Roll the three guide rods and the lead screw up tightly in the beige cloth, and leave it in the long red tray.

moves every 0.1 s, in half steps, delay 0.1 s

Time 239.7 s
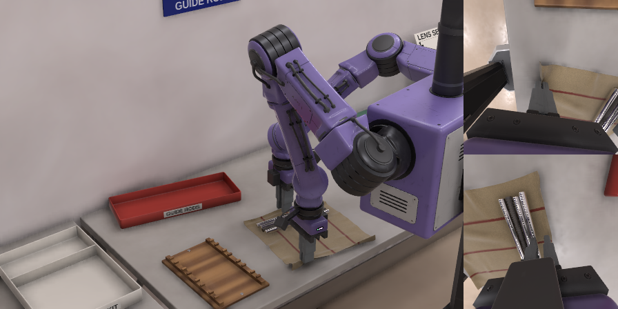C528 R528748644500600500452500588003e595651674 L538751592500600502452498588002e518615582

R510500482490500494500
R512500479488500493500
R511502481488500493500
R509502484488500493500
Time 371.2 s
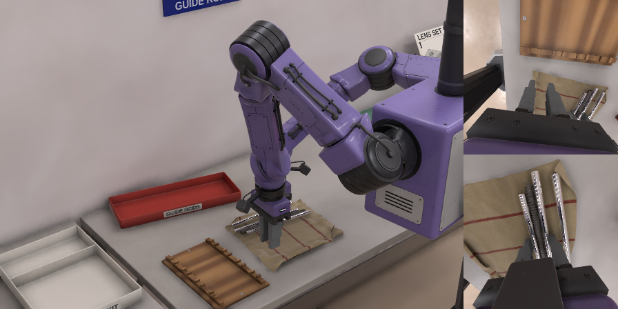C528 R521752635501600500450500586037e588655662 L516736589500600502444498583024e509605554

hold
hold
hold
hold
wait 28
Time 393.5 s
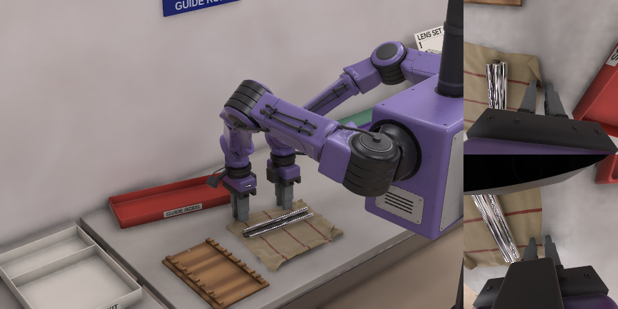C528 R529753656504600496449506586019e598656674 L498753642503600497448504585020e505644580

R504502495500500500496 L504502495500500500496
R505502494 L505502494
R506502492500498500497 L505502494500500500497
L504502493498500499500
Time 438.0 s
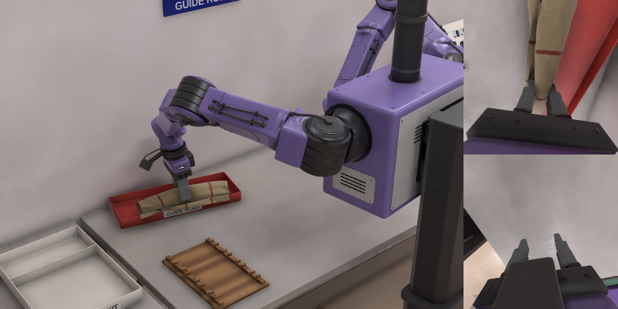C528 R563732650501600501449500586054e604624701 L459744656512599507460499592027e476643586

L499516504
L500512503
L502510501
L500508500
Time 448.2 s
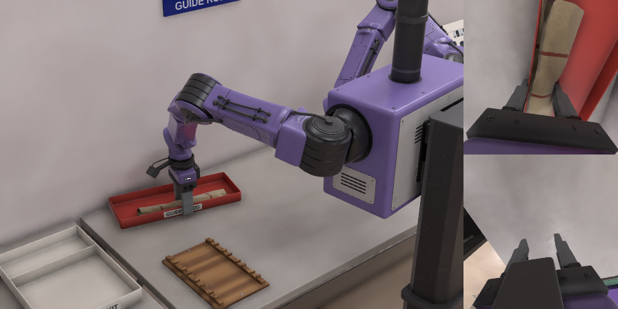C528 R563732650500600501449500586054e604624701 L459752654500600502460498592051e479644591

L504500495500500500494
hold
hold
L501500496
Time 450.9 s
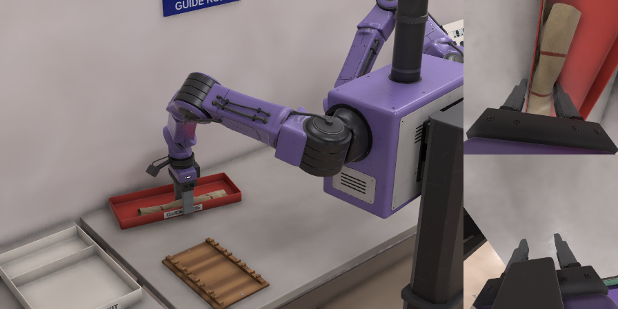C528 R563732650501600501449500586054e604624701 L460749653500600502460498592053e478642589

L500460500
L500458500
L498456499
L498456499
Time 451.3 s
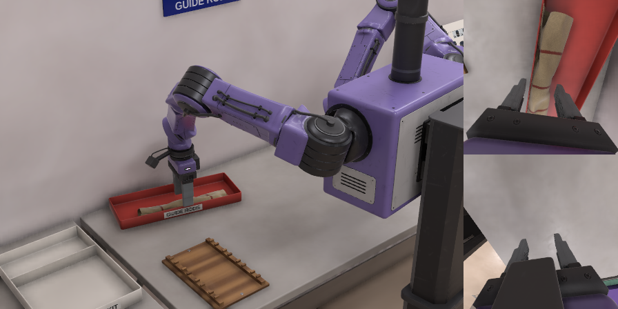C528 R563732650501600501449500586054e604624701 L460743653500600502460498592057e478639588

L498458499
L500464500500500500503
L500472500
L500480500500500500495
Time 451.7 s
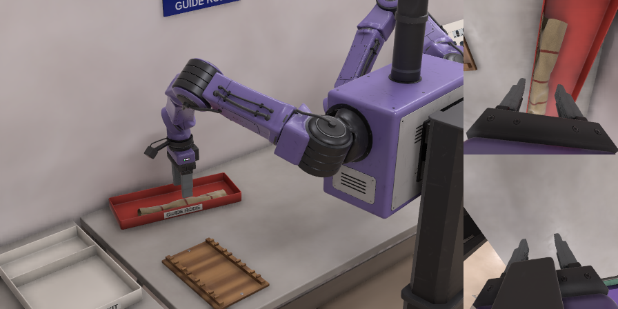C528 R563732650501600501449500586054e604624701 L459736653500600502460498592060e479633586

L501490498
hold
hold
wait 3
L506498502500500500505
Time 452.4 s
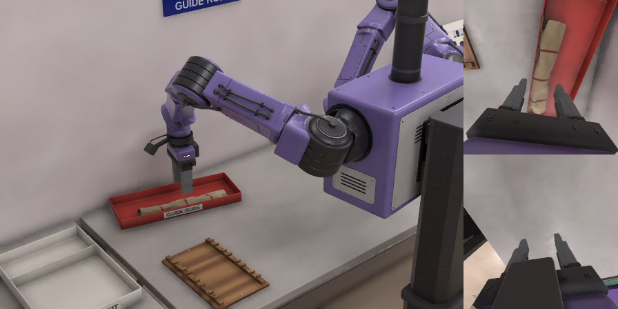C528 R563732650500600501449500586054e604624701 L460734653500600502460498592056e479633585

L510500506
L518500510
L524502512500500500503
L530502515
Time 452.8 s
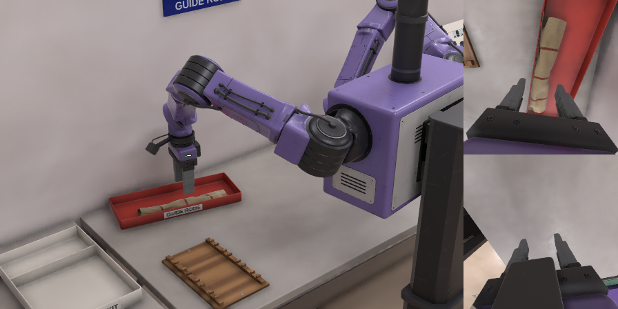C528 R563732650501600501449500586054e604624701 L461734654500600502460498592061e479632586

L533502520500500500504
L537504521
L539508522500500500503e510506519
L540512521
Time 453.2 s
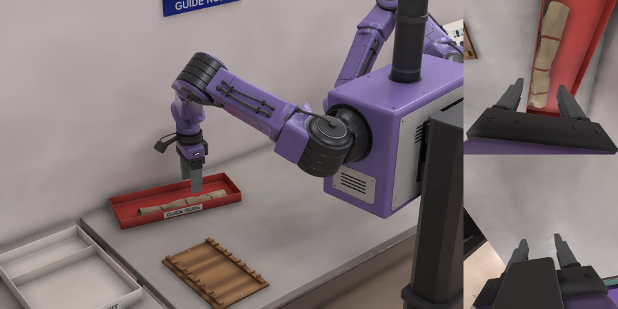C528 R563732650501600501449500586054e604624701 L466735657500600502460498592068e481632589

L536518520
L533524517
L530532515
L522538511
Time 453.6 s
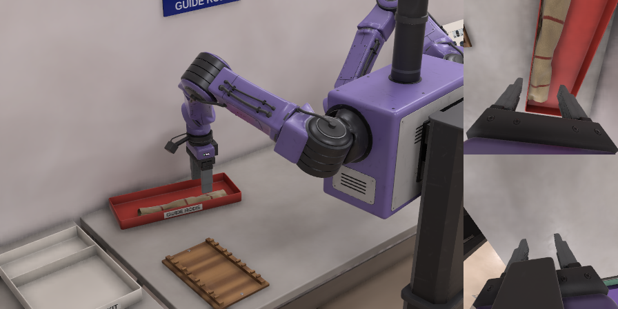C528 R563732650500600501449500586054e604624701 L472738660500600502460498592071e483633592

L516542509
L509542505
L505538504
L502534501
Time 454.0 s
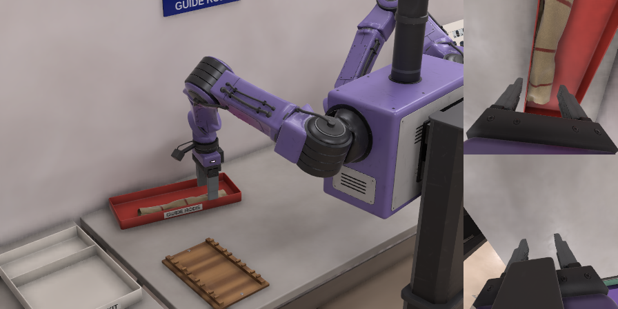C528 R563732650500600501449500586054e604624701 L476745662500600502460498592071e484638597

L500530500
L501526498
L500522500
hold
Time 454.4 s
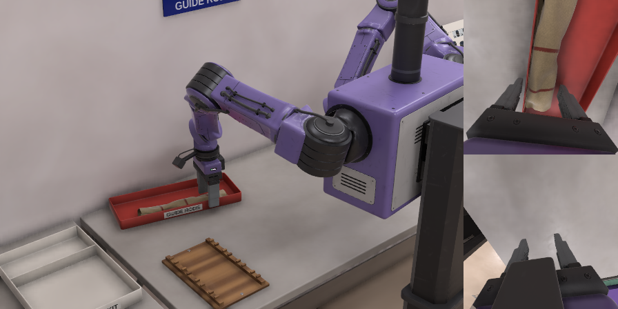C528 R563732650500600501449500586054e604624701 L476750662500600502460498592071e485641598

hold
hold
hold
L501500498500500500503
hold
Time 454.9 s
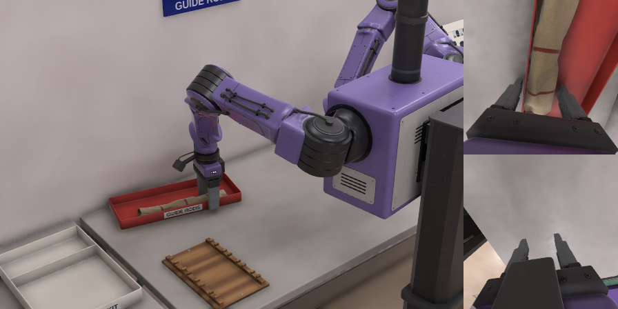C528 R563732650500600501449500586054e604624701 L476752662500600502460498592071e485642598

L501500498500500500493
hold
L500500497
hold
hold
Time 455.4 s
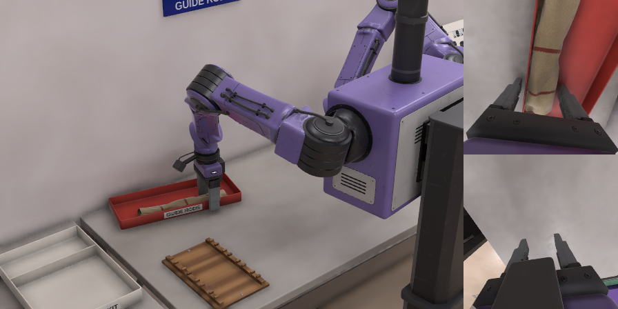C528 R563732650500600501449500586054e604624701 L476752662500600502460498592074e485642598

hold
L500498500500500500496
L501498498
L503498497500500500495
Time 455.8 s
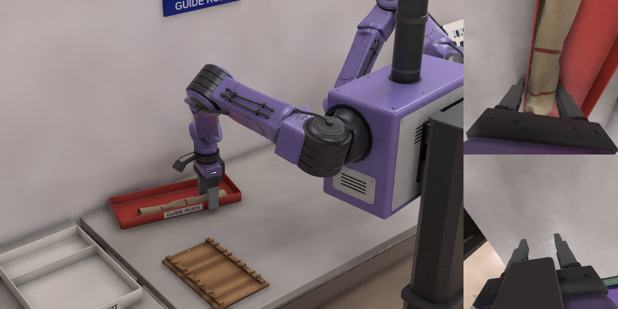C528 R563732650500600501449500586054e604624701 L476752662500600502460498592063e485642598

L501500496
L501500496500500500496
L501502496
L504502495500500500496
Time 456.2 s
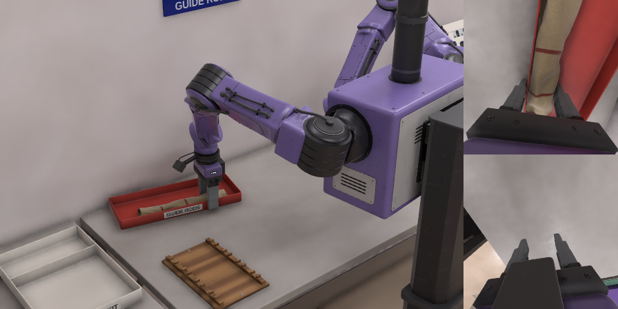C528 R563732650500600501449500586054e604624701 L476751661500600502460498592054e484641598

hold
L503500497500500500496
hold
L500500497
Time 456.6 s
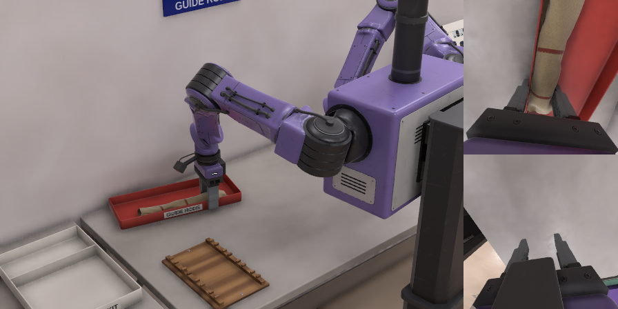C528 R563732650500600501449500586054e604624701 L477752661500600502460498592046e484641597

hold
L501500498500500500497
L501500498500500500507
L503500497500500500508
hold
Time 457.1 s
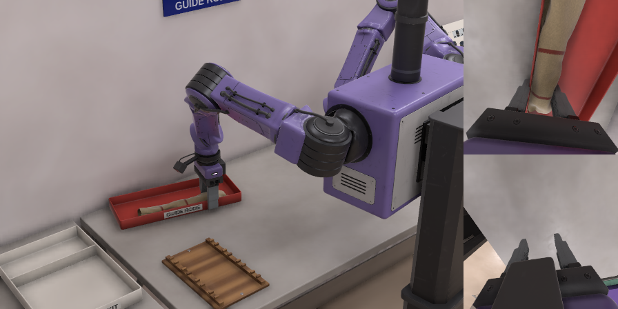C528 R563732650501600501449500586054e604624701 L477752660500600502460498592043e484641597

hold
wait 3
L501500498498500499514
hold
L500498500500500500496
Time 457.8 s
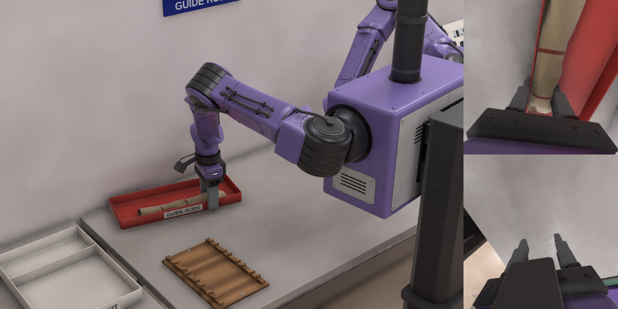C528 R563732650501600501449500586054e604624701 L477752660500600502460498592054e484641597

hold
L499498502
hold
L499498502500500500503
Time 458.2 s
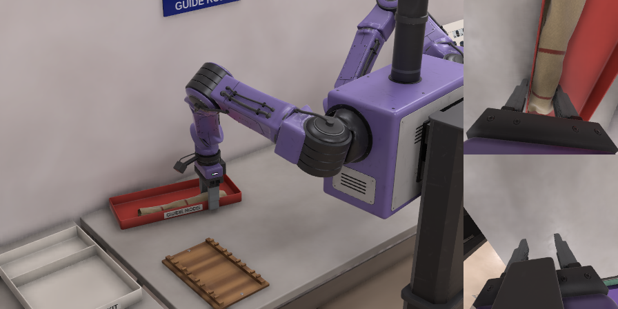C528 R563732650500600501449500586054e604624701 L477752660500600502460498592050e484641597

hold
L499496502
L500492500
L500484500
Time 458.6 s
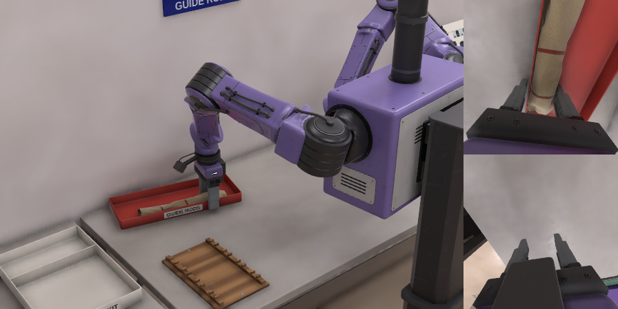C528 R563732650500600501449500586054e604624701 L477751660500600502460498592053e484640597

L501480498
L500474497
L498472499
L496466499
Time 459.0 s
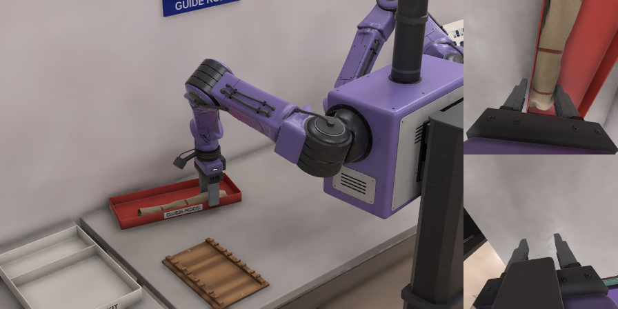C528 R563732650500600501449500586054e604624701 L477748660500600502460498592053e484638596

L493464499
L490462497
L483462496
L476464491500500500504e487488478
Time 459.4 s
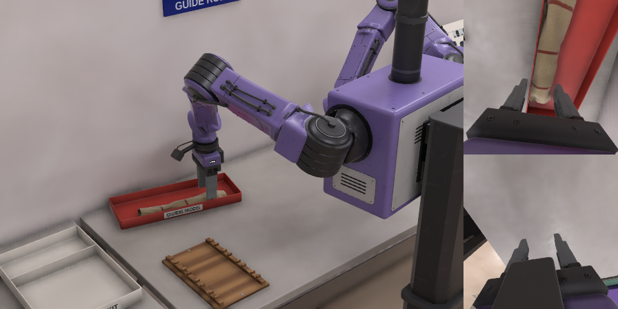C528 R563732650500600501449500586054e604624701 L475741660500600502460498592053e484634594

L468468489
L462474483
L453480481
L450484479500500500504
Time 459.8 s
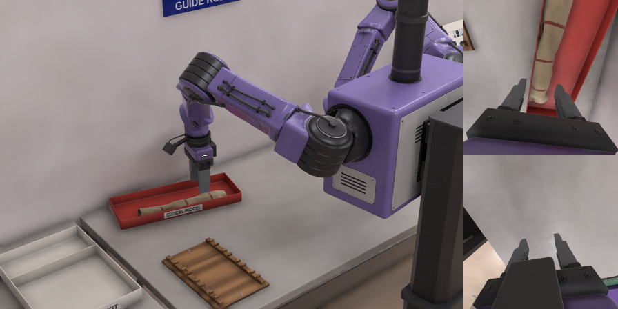C528 R563732650501600501449500586054e604624701 L470736658500600502460498592057e482632590

L447488479
L447490479500500500503
L447494479
L446496478499500502503
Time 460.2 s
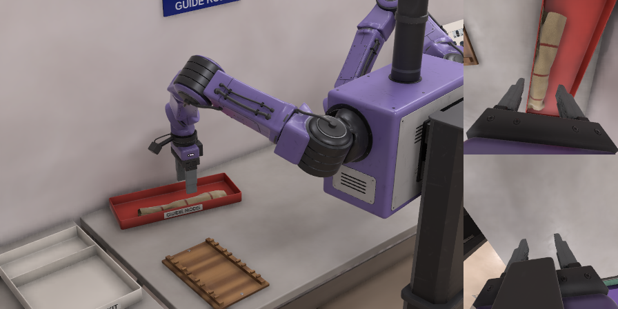C528 R563732650500600501449500586054e604624701 L461734654500600502460498592064e479632586

L447500479
L447502479
L447506479
L446508481500500500500
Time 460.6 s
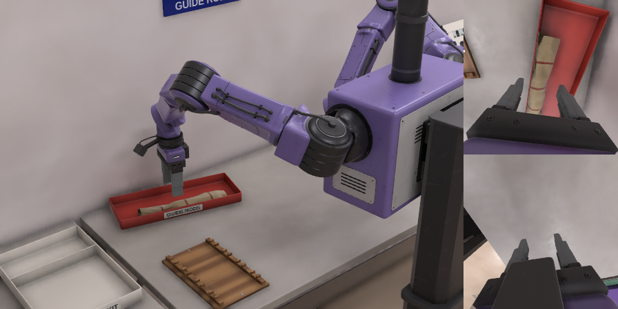C528 R563732650500600501449500586054e604624701 L451734650500600502460498592067e477635583

L449512480
L451516480500500500504
L455520483
L459526486500500500497
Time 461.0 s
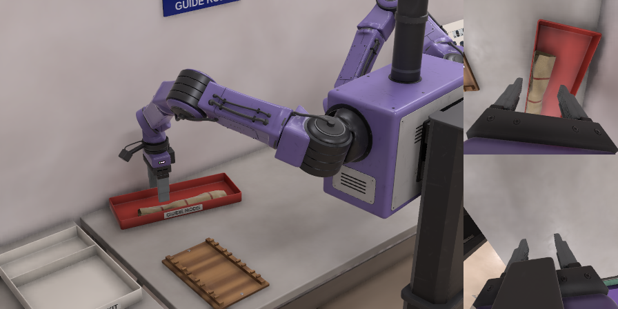C528 R563732650500600501449500586054e604624701 L443736647500600502460498592071e475638582

L465532489
L474536491
L480538493
L487536497
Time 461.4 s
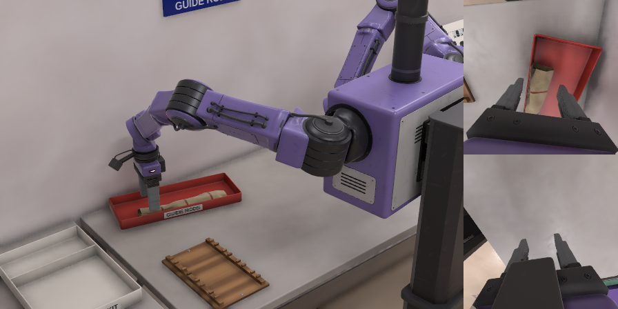C528 R563732650500600501449500586054e604624701 L437743645500600502460499592068e474645582

L494534498
L498530499
L500528500
L500524500
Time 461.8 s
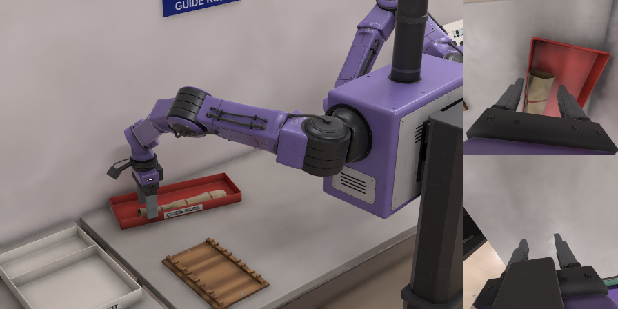C528 R563732650500600501449500586054e604624701 L436748645500600502460498592068e475649584

L500522500
L500514500
L501510498
hold
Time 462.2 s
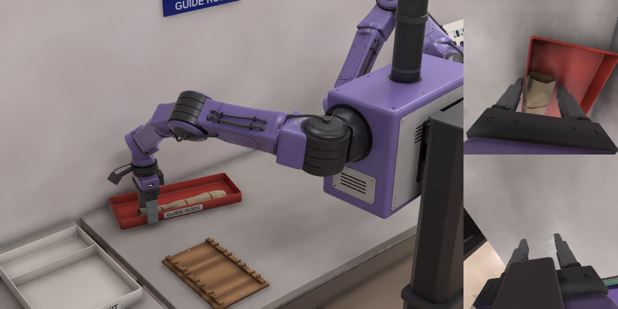C528 R563732650501600501449500586054e604624701 L436751645500600502460498592068e475651585

L500500500
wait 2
L500500500500500500503
hold
L501500498500500500493
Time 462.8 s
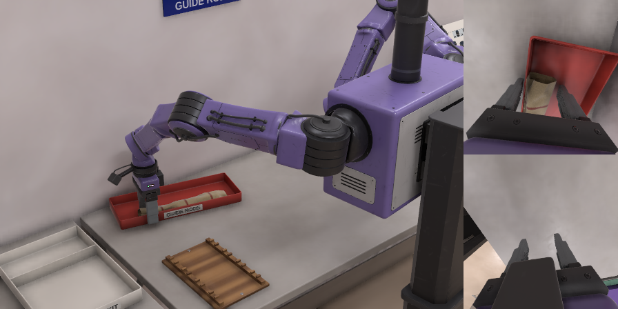C528 R563732650501600501449500586054e604624701 L436751645500600502460498592071e475652585

hold
L500500497
hold
L500500497500500500497
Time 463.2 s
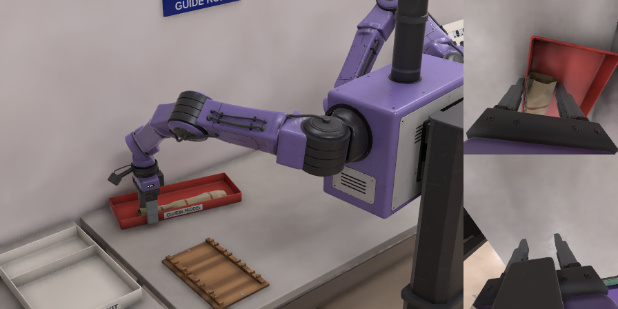C528 R563732650500600501449500586054e604624701 L436751645500600502460498592064e475651584

hold
L503500497500500500496
hold
L503500497500500500496
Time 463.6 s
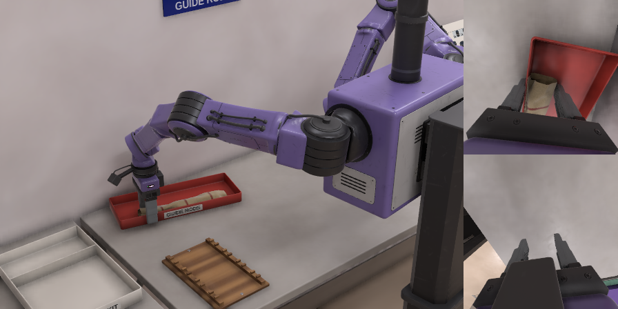C528 R563732650501600501449500586054e604624701 L436752644500600502460498592057e475651584

L501500496
L501500496500500500496
hold
L503500497500500500496
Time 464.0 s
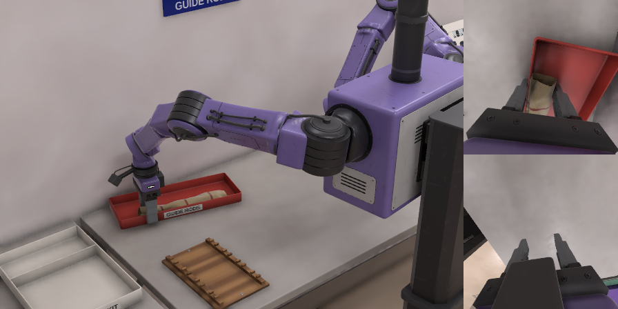C528 R563732650500600501449500586054e604624701 L436752644500600502460498592049e474651584

hold
L503500497500500500497
hold
hold
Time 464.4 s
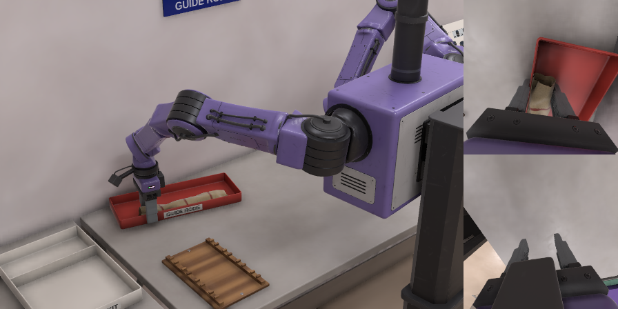C528 R563732650501600501449500586054e604624701 L437752643500600502460498592043e474650583

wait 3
L501500498500500500505
hold
hold
L499498502500500500503
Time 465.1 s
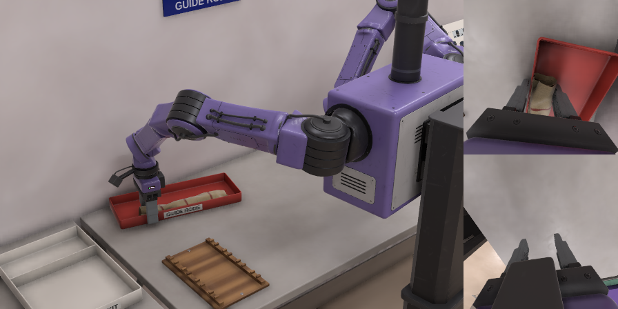C528 R563732650501600501449500586054e604624701 L437752643500600502460498592048e474650583

L499500502500500500506
L497500503
L499500502
L499494502
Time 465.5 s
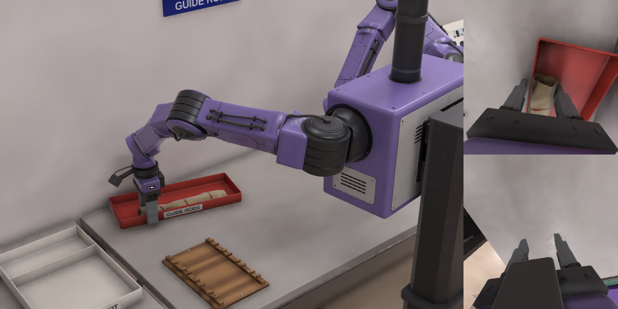C528 R563732650500600501449500586054e604624701 L436752643500600502460498592054e474650583

L502486501e495498493
L500476500
L501470498
L500462497
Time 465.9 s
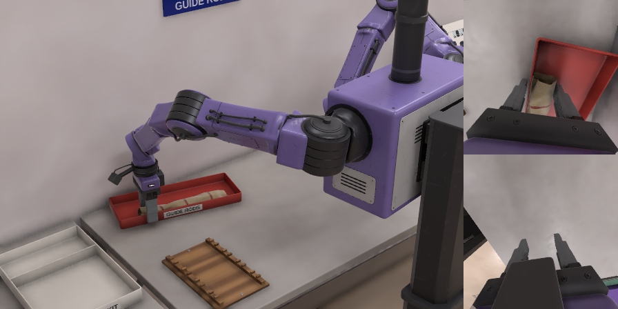C528 R563732650501600501449500586054e604624701 L437750644500600502460498592054e474650582

L501458498
L501450498
L503448500
L503442497
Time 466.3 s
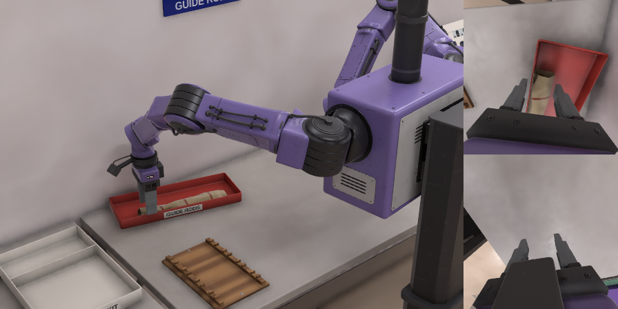C528 R563732650501600501449500586054e604624701 L437742643500600502460498592054e473643580

L502440494500500500504
L505438488
L506438484498500499503
L510442472498500499500
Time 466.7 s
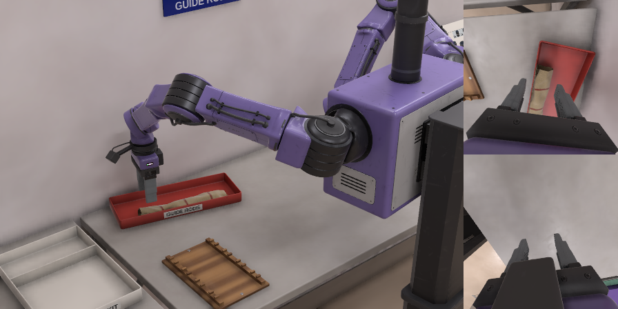C528 R563732650501600501449500586054e604624701 L437732642500600502460498592061e474636576

L514448459498500499503
L518460447
L519470440500500500503
L520482436
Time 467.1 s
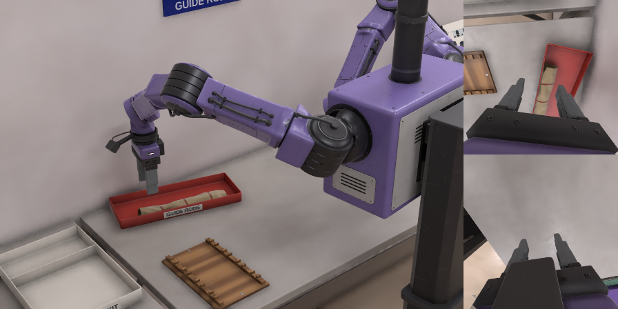C528 R563732650501600500449500586054e604624701 L439723635500600502460498592067e474628567

L521490434498500499503e499478433
L521494434498500499500
L520496436
L521498441
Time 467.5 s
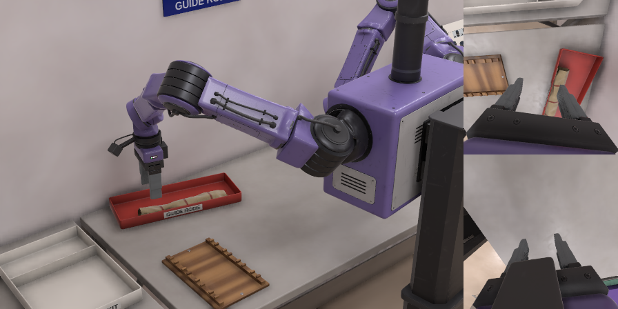C528 R563732650500600500449500586054e604624701 L442721626500600502460498592070e473625558

L521500444
L520502449
L517502452
L515502455
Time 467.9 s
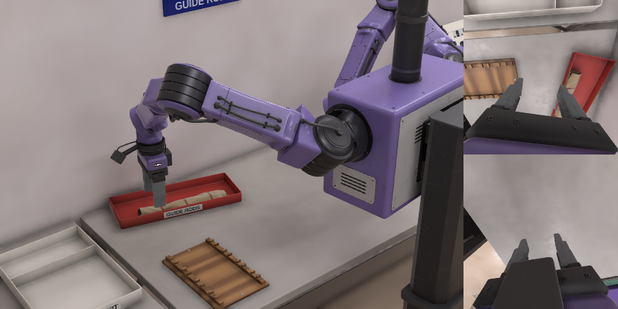C528 R563732650501600501449500586054e604624701 L446721615500600502460498592070e475622547

L514502459
L513502466
L511502475e502506473
L507500485
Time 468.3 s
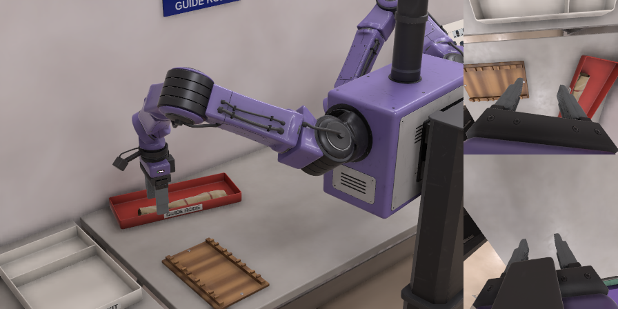C528 R563732650501600501449500586054e604624701 L448721608500600502460498592070e476622540

hold
L501500496
hold
hold
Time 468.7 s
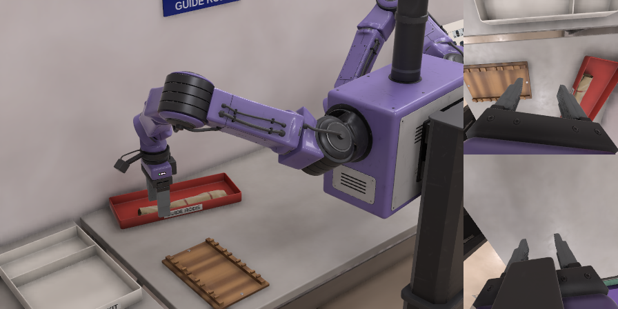C528 R563732650501600501449500586054e604624701 L449721606500600502460498592070e476623539

hold
hold
hold
hold
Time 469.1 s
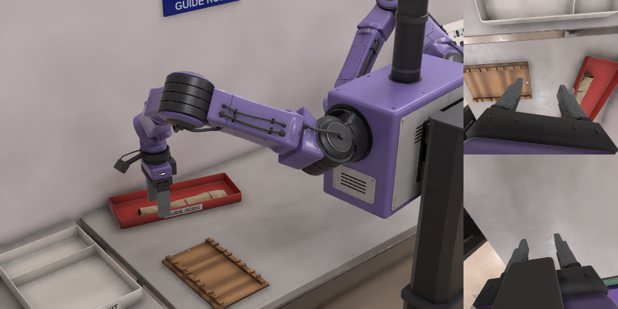C528 R563732650500600501449500586054e604624701 L449721606500600502460498592070e476623539

hold
hold
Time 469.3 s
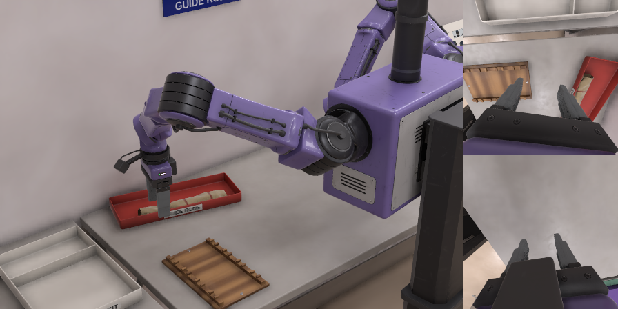C528 R563732650501600501449500586054e604624701 L449721606500600502460498592070e476623539

hold
hold
hold
hold
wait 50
done
